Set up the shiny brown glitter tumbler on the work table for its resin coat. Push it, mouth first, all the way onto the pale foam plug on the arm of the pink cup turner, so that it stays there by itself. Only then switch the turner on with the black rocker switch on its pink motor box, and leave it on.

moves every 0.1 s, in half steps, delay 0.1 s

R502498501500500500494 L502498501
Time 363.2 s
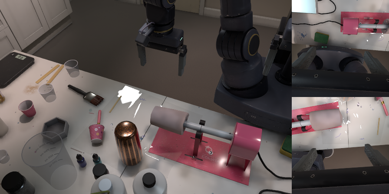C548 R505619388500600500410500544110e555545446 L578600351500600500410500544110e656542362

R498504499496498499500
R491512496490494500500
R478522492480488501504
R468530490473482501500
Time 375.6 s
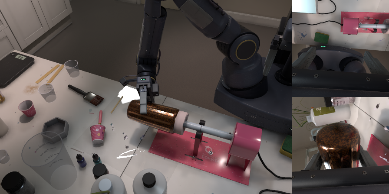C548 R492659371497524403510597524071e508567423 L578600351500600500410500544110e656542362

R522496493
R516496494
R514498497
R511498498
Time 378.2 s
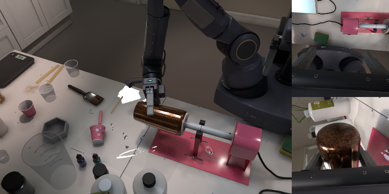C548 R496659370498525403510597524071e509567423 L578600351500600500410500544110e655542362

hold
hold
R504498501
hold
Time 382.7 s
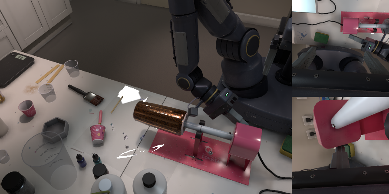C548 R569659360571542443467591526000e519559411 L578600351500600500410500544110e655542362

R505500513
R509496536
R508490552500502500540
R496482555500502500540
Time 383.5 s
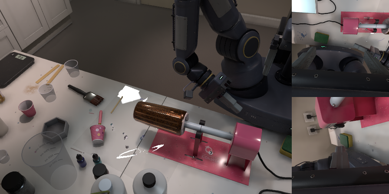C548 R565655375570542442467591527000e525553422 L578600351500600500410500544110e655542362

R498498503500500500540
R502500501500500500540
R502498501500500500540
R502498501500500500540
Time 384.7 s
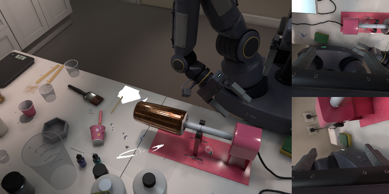C548 R565654375570543442467590527110e526553423 L578600351500600500410500544110e655542362

R503500502
hold
R502500501
hold
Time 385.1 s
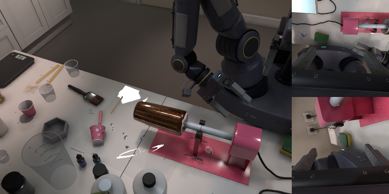C548 R565655375570543442467590527110e526553423 L578600351500600500410500544110e655542362

hold
hold
hold
hold
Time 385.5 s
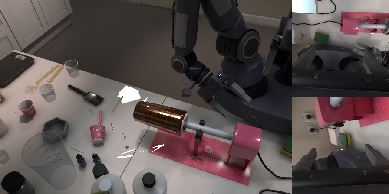C548 R565655375570543442467590527110e526553423 L578600351500600500410500544110e655542362

hold
hold
hold
hold
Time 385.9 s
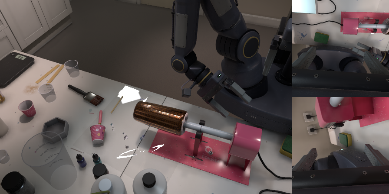C548 R565655375570543442467590527110e526553423 L578600351500600500410500544110e655542362

hold
hold
hold
hold
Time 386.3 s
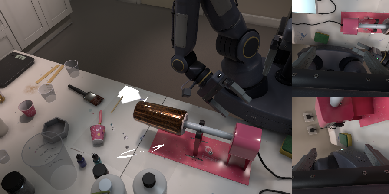C548 R565655375570543442467590527110e526553423 L578600351500600500410500544110e655542362

hold
hold
hold
hold
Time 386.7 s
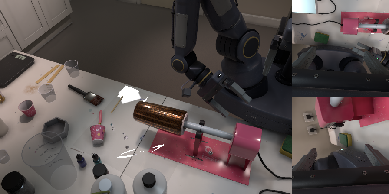C548 R565655375570543442467590527110e526553423 L578600351500600500410500544110e655542362

hold
hold
hold
hold
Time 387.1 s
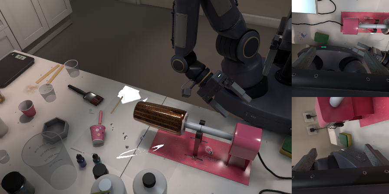C548 R565655375570543442467590527110e526553423 L578600351500600500410500544110e655542362

hold
hold
hold
hold
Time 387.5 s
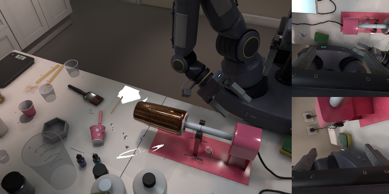C548 R565655375570543442467590527110e526553423 L578600351500600500410500544110e655542362

done
